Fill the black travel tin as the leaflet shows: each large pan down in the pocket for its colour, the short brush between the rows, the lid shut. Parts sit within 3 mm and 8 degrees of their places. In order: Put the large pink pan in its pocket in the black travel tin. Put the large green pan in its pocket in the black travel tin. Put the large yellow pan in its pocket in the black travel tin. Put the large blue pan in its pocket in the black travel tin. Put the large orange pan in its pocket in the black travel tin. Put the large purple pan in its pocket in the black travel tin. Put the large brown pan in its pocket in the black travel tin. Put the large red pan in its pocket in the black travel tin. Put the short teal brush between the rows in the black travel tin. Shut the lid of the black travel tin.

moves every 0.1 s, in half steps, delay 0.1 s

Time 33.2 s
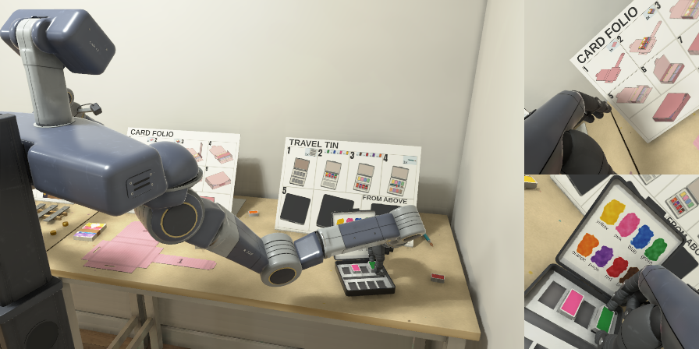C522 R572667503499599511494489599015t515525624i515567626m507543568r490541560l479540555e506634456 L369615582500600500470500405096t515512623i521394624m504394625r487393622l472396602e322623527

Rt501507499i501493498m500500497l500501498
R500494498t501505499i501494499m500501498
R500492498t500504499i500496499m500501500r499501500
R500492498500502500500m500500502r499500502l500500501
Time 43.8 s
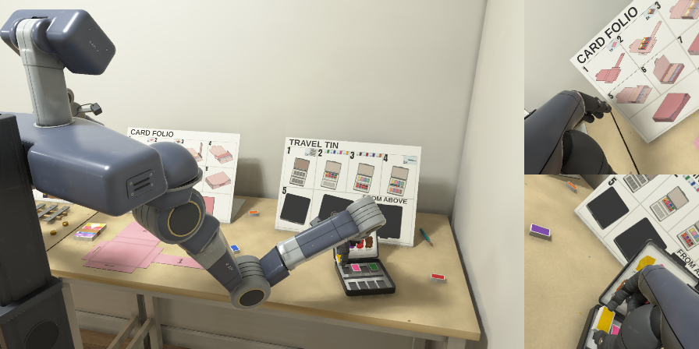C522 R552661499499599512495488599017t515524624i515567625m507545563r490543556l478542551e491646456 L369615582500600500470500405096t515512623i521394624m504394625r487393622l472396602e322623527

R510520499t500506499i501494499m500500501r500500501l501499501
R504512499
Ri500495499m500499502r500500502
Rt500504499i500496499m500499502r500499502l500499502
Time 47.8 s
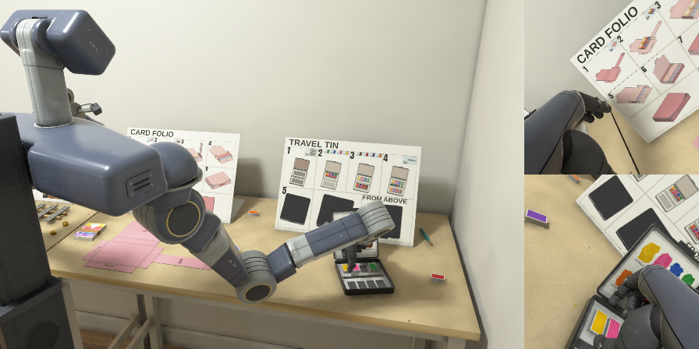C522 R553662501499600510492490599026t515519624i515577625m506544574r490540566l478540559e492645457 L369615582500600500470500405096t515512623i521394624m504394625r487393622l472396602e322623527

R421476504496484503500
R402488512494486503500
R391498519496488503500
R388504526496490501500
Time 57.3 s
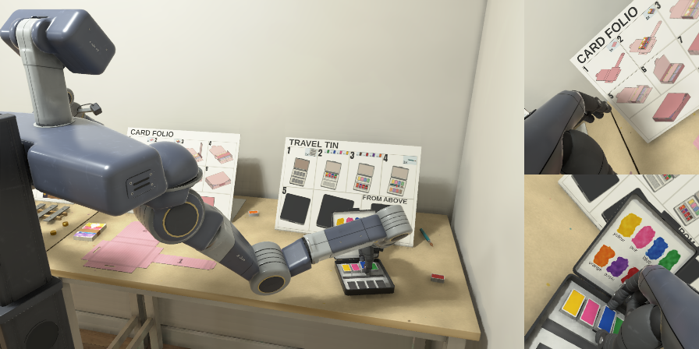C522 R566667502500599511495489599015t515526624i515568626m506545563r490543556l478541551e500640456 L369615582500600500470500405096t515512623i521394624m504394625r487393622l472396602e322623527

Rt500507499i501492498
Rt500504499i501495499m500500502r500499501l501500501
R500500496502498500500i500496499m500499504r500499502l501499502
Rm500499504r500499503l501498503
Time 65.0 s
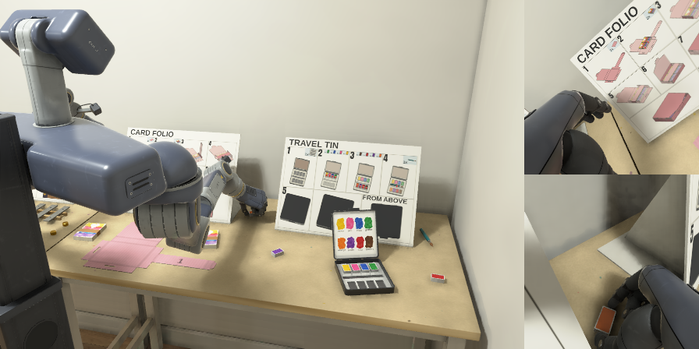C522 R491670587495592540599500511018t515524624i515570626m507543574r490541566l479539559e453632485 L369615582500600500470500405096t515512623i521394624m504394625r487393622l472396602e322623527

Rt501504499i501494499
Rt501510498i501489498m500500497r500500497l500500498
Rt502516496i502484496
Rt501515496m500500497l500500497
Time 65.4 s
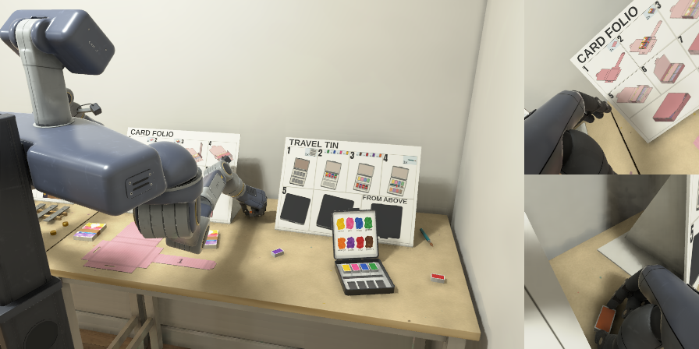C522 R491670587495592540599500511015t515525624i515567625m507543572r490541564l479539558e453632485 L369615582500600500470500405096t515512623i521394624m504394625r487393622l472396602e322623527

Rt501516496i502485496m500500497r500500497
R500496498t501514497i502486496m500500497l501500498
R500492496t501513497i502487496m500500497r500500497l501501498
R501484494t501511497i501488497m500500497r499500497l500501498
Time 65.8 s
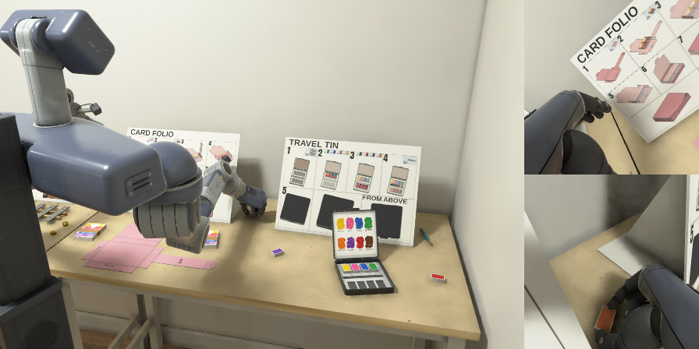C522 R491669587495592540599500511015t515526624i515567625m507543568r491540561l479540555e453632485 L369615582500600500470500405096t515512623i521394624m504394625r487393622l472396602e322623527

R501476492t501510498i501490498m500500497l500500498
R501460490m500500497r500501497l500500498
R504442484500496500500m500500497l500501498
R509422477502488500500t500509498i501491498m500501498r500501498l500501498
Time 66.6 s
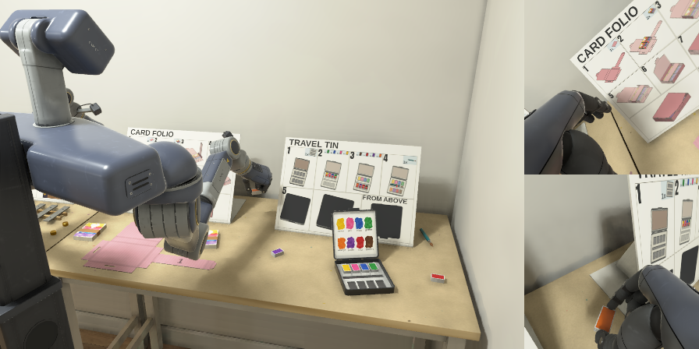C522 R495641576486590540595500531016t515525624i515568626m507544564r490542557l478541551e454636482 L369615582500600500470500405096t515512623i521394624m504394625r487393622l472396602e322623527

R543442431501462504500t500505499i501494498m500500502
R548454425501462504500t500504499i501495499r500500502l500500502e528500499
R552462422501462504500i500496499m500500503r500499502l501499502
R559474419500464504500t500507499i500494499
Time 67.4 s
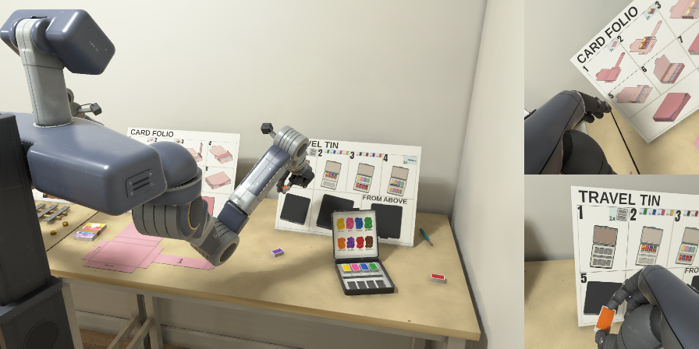C522 R518629540462589526564505576016t515526624i515568626m507545565r490542558l478541552e473636480 L369615582500600500470500405096t515512623i521394624m504394625r487393622l472396602e322623527

R561514411496468501500t500507499i501492498m500500499
R561518413496468501500t500506499i501493499
R559520415496470501500t501505499i501494499m500499502r500499501l500500501
R554522422496472500500i501495499r500499502
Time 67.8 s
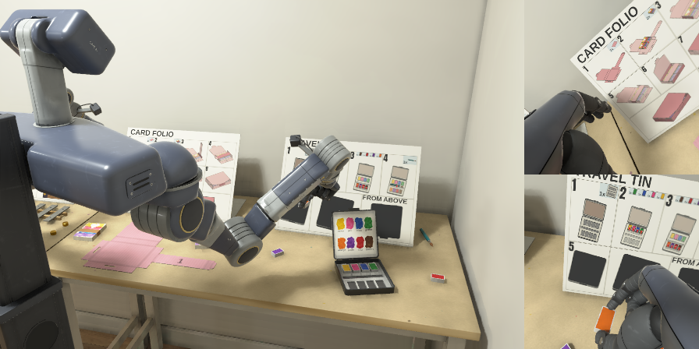C522 R531633521457589513544508589016t514525624i515568626m507544564r490543557l478541552e487634475 L369615582500600500470500405096t515512623i521394624m504394625r487393622l472396602e322623527

R547522431496476498500t500504499i500496499m500500503r500499503l501499502e565508444
R545528433496476500500t500503499i500497499m500500503r500499503l501499503e576520411
R550540426496472500500t500504499i500496499m500500503e575514402
R554548420498468498500t501506499i501494499e563502411
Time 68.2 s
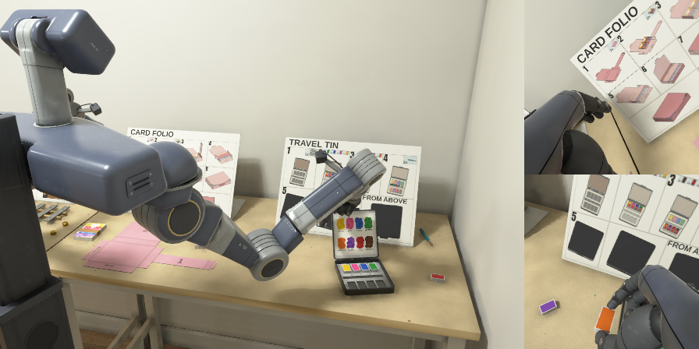C522 R542639505456590501525511596016t515525624i515568625m507544567r490541560l479540555e502636459 L369615582500600500470500405096t515512623i521394624m504394625r487393622l472396602e322623527

R556554420498468498500t501510498i501490498m499500500r500500499l500500499e549492432
R551558430500470498500t501512498i502488497m500500497r500501498l500501498
R541560443500472498500r500500497
R529562457500478498500t500510498i501490497m500500497r500501497l500501498
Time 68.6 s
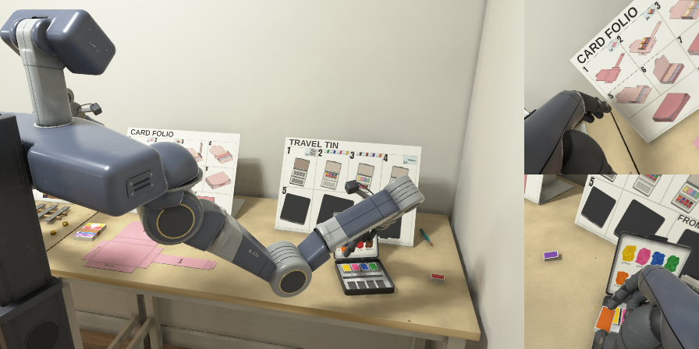C522 R553653490458590491502511599015t515525624i515567625m506544566r490542559l479541553e511634447 L369615582500600500470500405096t515512623i521394624m504394625r487393622l472396602e322623527

R518558472500484496500t501509498i501491498m500501498l500501498
R508548483500490496500t501508498i501493498
R503532490t501507499
R500518496i501493499
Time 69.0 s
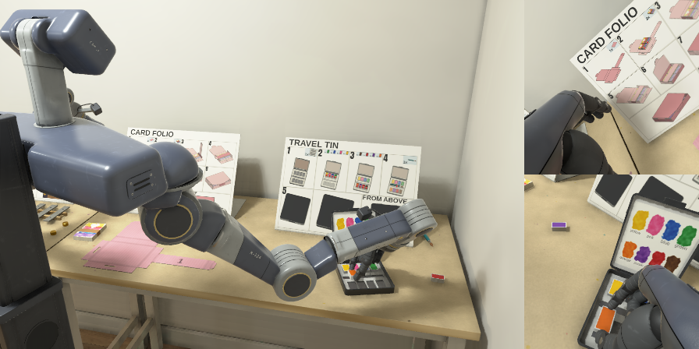C522 R556663485460591488494511599016t515525624i515568625m506545564r490542557l478542552e512635444 L369615582500600500470500405096t515512623i521394624m504394625r487393622l472396602e322623527

Rt501509498i501491498
Rt501511498i501490498
Rt501509498i501491498r499501499
Rt501507498i501492498
Ri501493499r499500500
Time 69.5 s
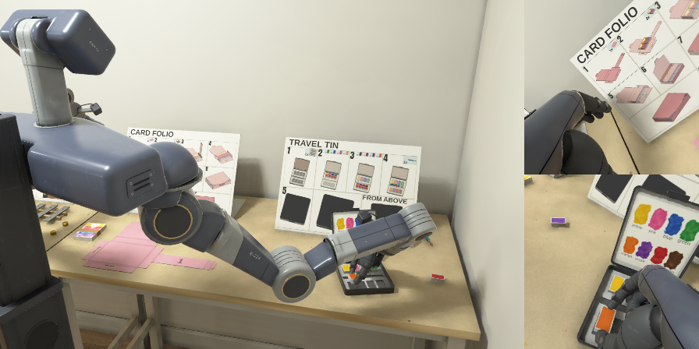C522 R556664485461591488494511599016t515525624i515568625m506545564r490543556l478542551e512635444 L369615582500600500470500405096t515512623i521394624m504394625r487393622l472396602e322623527

Rt500506499i500494499m500500501r500499501l501499501
R498500500t501508498i501492498
Rt500508499i501491498r500500501
Ri501492498r500501500
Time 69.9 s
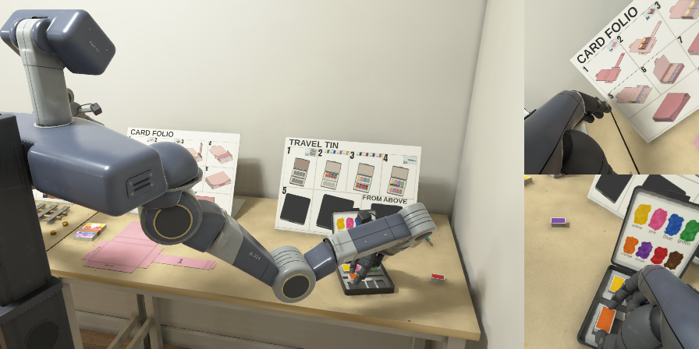C522 R556664486461591488494511599016t515525624i515568625m506545564r490542557l479541552e511635444 L369615582500600500470500405096t515512623i521394624m504394625r487393622l472396602e322623527

hold
R498498498t501507498
Rt501506499i501494499
R496504498t501505499i501495499m500499501r500499501l500500501
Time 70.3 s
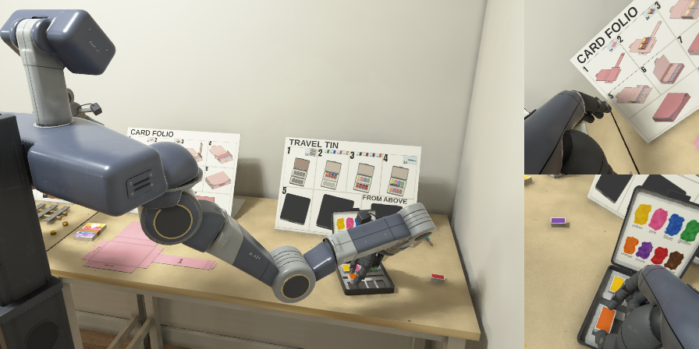C522 R556664486461591488494511599016t515525624i515568625m506545565r490543557l479541552e511635444 L369615582500600500470500405096t515512623i521394624m504394625r487393622l472396602e322623527

R497508496500502500500t501506499i501494499m500499502r500499502
R499512496t500507499
R500512496500502500500
R498508498
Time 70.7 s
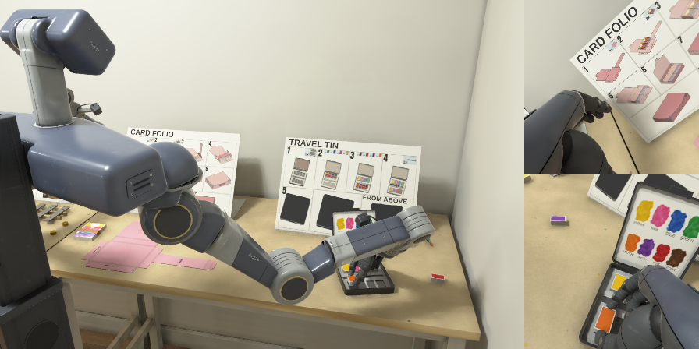C522 R556667485460591488495511599016t515525624i515568626m506544566r490542559l478541553e511636443 L369615582500600500470500405096t515512623i521394624m504394625r487393622l472396602e322623527

R498504498
Rt500505499i500495499
R500500500t500504499m500500501l501499501
Ri500496499m500500502r500500501
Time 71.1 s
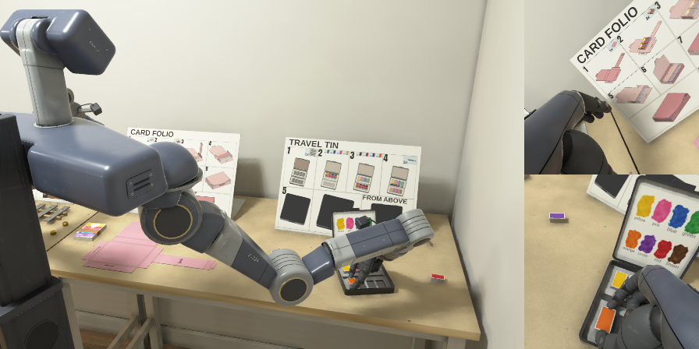C522 R556668485460591488496511599016t514525625i515568626m506544566r490542559l478541553e510636443 L369615582500600500470500405096t515512623i521394624m504394625r487393622l472396602e322623527

Rt501503499m500500503r500500502l500499502
Rt501504499
Rt501507499i501494499m500500501l500500501
Rt501511498i501491498m500501499r500500499l501501499
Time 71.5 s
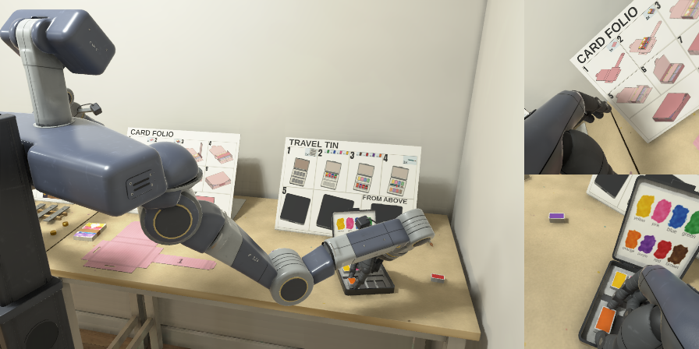C522 R556668485460591488495511599016t515525624i515568625m506543569r490541561l478540555e510636443 L369615582500600500470500405096t515512623i521394624m504394625r487393622l472396602e322623527

R498496498t501513497i502489497m500500497r500500497l501501498
R498492498t500511498
Rt500510498i501490498m500500497r500501497l500500498
Rm500500497l500500498
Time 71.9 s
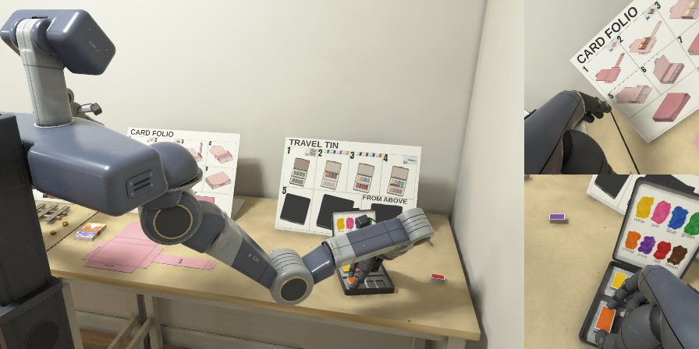C522 R556667485460591488495511599015t514525624i516568625m506544566r490542558l479541553e511636444 L369615582500600500470500405096t515512623i521394624m504394625r487393622l472396602e322623527

Rt501510498r500501498
Rt501508498i501492498m500501498l500501499
Rt501506499i501493499m500501500
R498498498t501505499i501495499m500501501r500500501l500500501
Rt501505499m500500503r500499502
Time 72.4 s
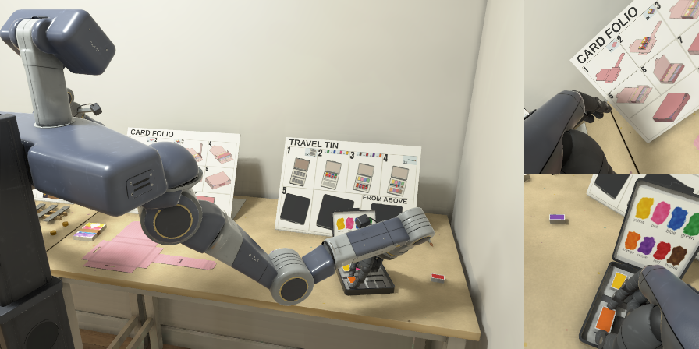C522 R556667485460591488495511599016t515525624i515568626m507545564r490543557l478542552e511636444 L369615582500600500470500405096t515512623i521394624m504394625r487393622l472396602e322623527

R500500498t501504499i501496499m500499503r500499503l501499502
R500502498500502502500i500496499m500499503l501499502
R500502500t500505499i500495499m500500503r500500502l501499502
R500504500t500508498i500492498m500500501l500500501
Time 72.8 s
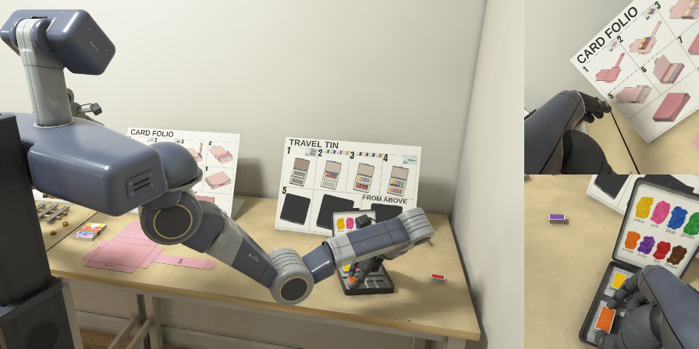C522 R556667485459591488496511599016t515525624i515568625m507544567r490541560l479540554e511636444 L369615582500600500470500405096t515512623i521394624m504394625r487393622l472396602e322623527

Rt500510498i501490498m500501499r500500499l500501499
Rm500500497r499500497l500501498
R498500500m500500497
Rm500500497r500501498l500501498
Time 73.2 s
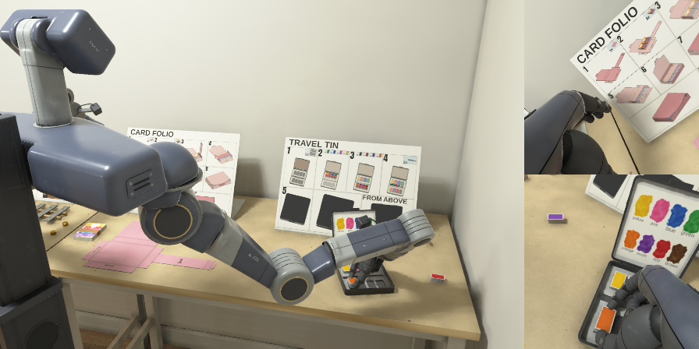C522 R556668485459591488496511599015t515525624i515568625m507544566r490542558l479541553e511636444 L369615582500600500470500405096t515512623i521394624m504394625r487393622l472396602e322623527

Rt501508498i502492498m500501498r500501498
Rt501507499i501493499r500501499
Ri501494499m500500501
Rr500500501l501499501
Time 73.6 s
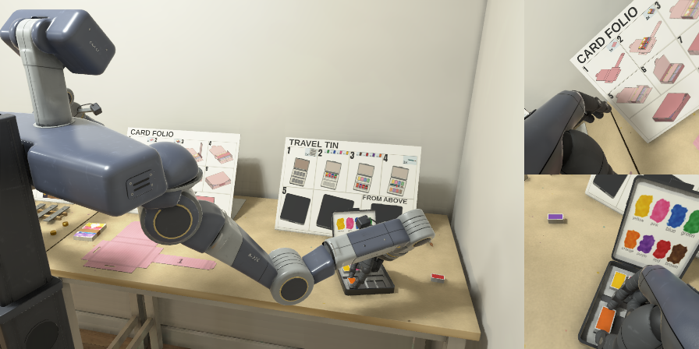C522 R556668486459591488496511599016t515525624i515567625m507545563r490542557l478542552e511636444 L369615582500600500470500405096t515512623i521394624m504394625r487393622l472396602e322623527

Rt500504499i500497499m500500501l500500501
Rt500501500i500499500m500500499r500500499l500501500
Rt500499500i500501500r500500499l500501499
Rt500498500i500503500m500500499
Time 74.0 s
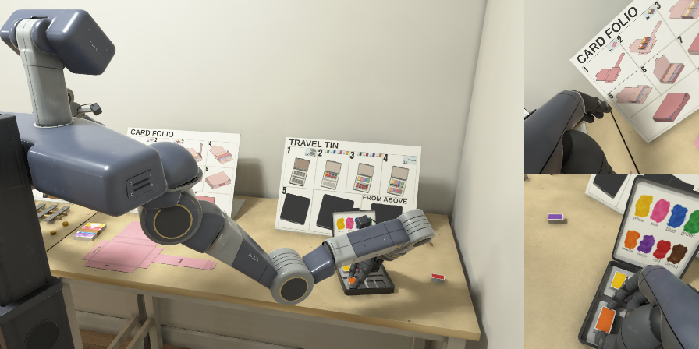C522 R556668486459591488496511599018t514523625i515568626m507545564r490542557l478542552e511636444 L369615582500600500470500405096t515512623i521394624m504394625r487393622l472396602e322623527

Rt500497500i500505500
Rt500496500i500507500m500500502r500499502l500499501
Rt500496500i500507500m500499506l501498505
Rt501495500i500506500m500498507r500499506l500499503
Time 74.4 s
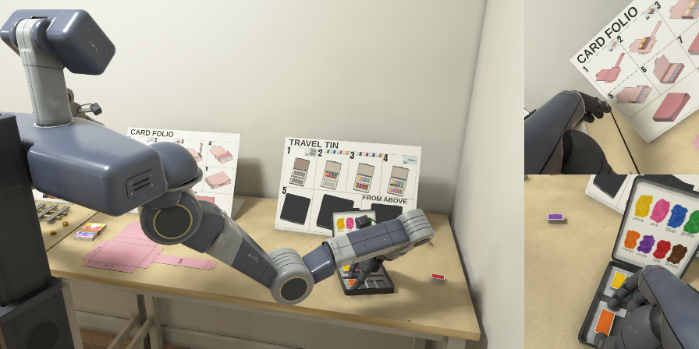C522 R556668486459591488496511599022t514521624i515573625m507544566r490541558l478541553e511636444 L369615582500600500470500405096t515512623i521394624m504394625r487393622l472396602e322623527

Ri500505500m500499507r500499504l501497504
Rt501495500i499500500m500500505l501498503
R499498496i500498500r500500502l501499504
R499494496t501495500r500500502
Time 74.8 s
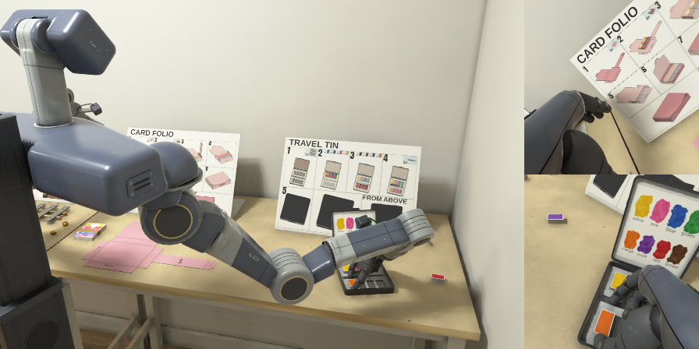C522 R556668486459591488496511599024t515520624i515576625m507543573r490541562l479539557e511636444 L369615582500600500470500405096t515512623i521394624m504394625r487393622l472396602e322623527

R499490496t500495500m500500501r500500502
R500482498t500495500r500500502l500500501
R496470501500502498500r500500502
R489456507500506496500t500501500
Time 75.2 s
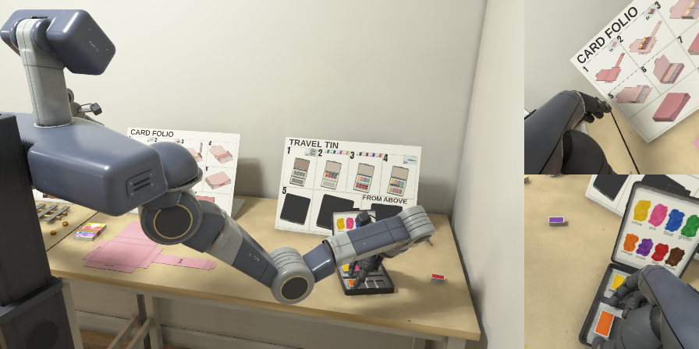C522 R556664486460591488497511599028t515516624i515575625m507543574r490541565l479539559e511636444 L369615582500600500470500405096t515512623i521394624m504394625r487393622l472396602e322623527

R476452517501514494500t500503500
R460456533503524490500
R446466542503530488500
R442476545502532486500
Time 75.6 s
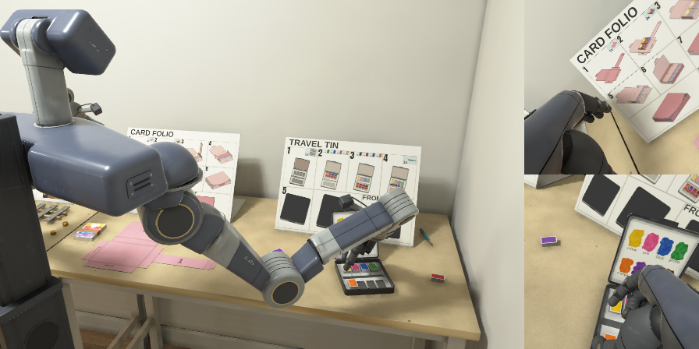C522 R548655493465594496514509599026t516518624i515575625m507543574r490541566l479539559e503642447 L369615582500600500470500405096t515512623i521394624m504394625r487393622l472396602e322623527

R440482545500534486500
R438486545500534486500
R440490543500534486500
R444494541498534486500
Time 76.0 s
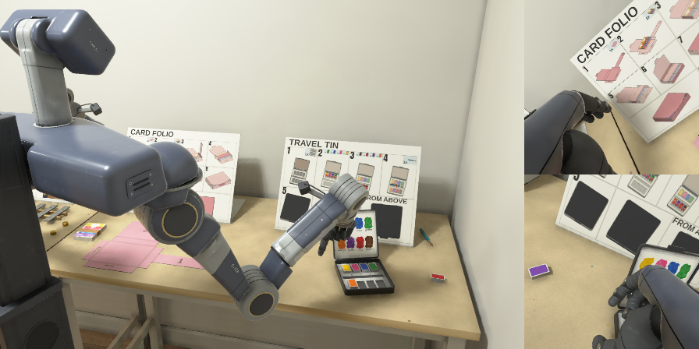C522 R535652503476597503540506591026t516518624i515575625m507543574r490541566l479539559e489651448 L369615582500600500470500405096t515512623i521394624m504394625r487393622l472396602e322623527

R446498544496534485500
R444500545496534487500
R444504547496534487500
R444508547494534487500
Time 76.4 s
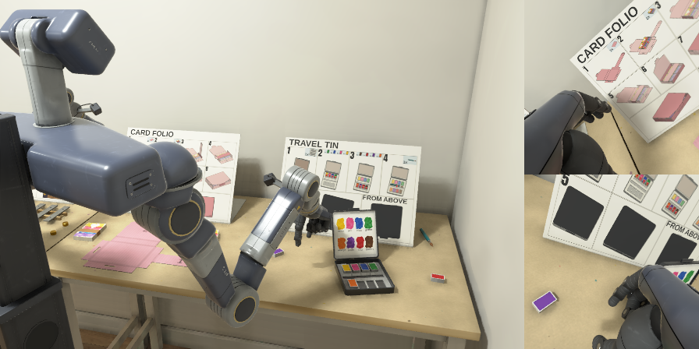C522 R523652514488599505563504577026t516518624i515575625m507543574r490541566l479539559e479655448 L369615582500600500470500405096t515512623i521394624m504394625r487393622l472396602e322623527

R444512543494534487500
R447516540494532487500
R453522535495526489500
R462532528495520493500
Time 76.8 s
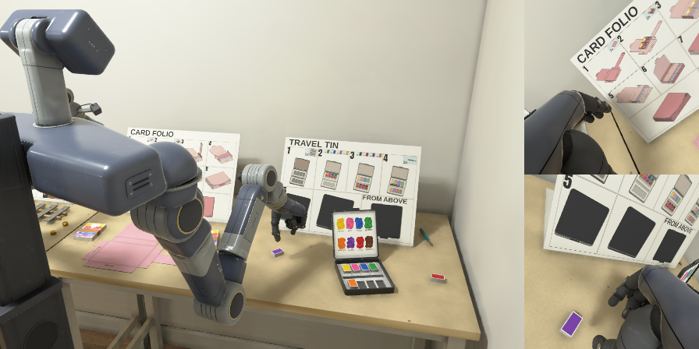C522 R512656523498600502580500560026t516518624i515575625m507543574r490541566l479539559e473656450 L369615582500600500470500405096t515512623i521394624m504394625r487393622l472396602e322623527

R474534517497514496500
R489530507498508498500
R498520500
hold
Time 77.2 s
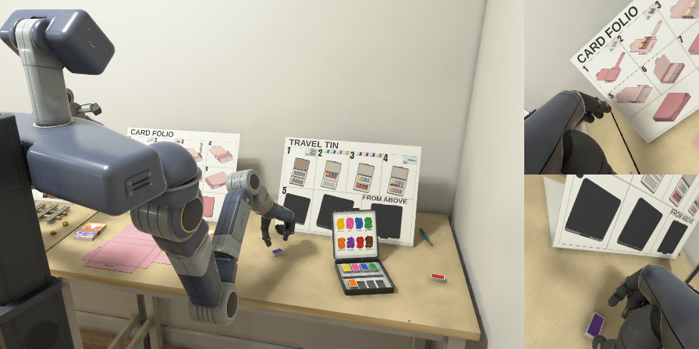C522 R508662526501600499584500554026t516518624i515575625m507543574r490541566l479539559e471657449 L369615582500600500470500405096t515512623i521394624m504394625r487393622l472396602e322623527

hold
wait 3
R502500496
hold
hold
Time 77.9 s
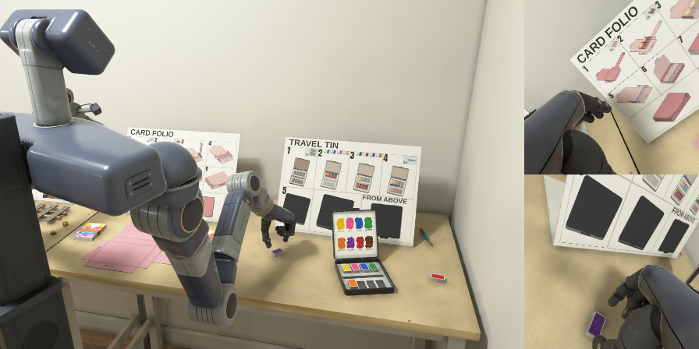C522 R509662525500600500584500555026t516518624i515575625m507543574r490541566l479539559e471657449 L369615582500600500470500405096t515512623i521394624m504394625r487393622l472396602e322623527

hold
R500508496t500498500i500503500
R503520494
R503526494
R500526496
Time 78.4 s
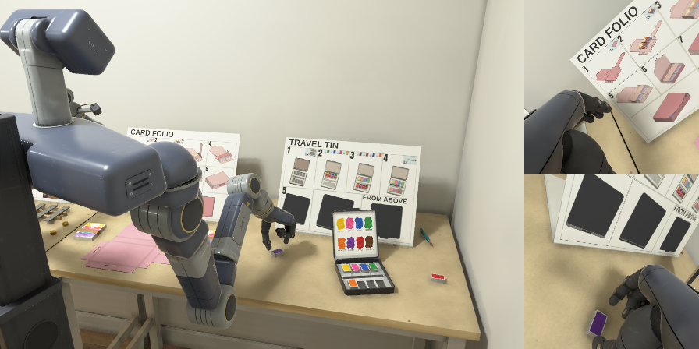C522 R509665525500600500584500555028t515517624i515577625m507543574r490541566l479539559e470658446 L369615582500600500470500405096t515512623i521394624m504394625r487393622l472396602e322623527

R500522498
R500514498
R500506498
hold
